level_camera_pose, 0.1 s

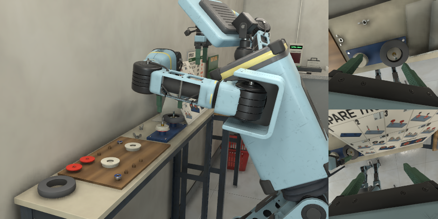R 183 136 1534, 0 100 0, 38 0 93, 110. L 33 322 1333, 0 100 0, 75 0 66, 110. Base. Camera 421, 1 24 97, 100 -2 0
R546534634500600500538500593110 L508581583500600500575500566110 B500500500

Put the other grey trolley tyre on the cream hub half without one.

R546534633500600500538500593110 L502580572500600500569500572110
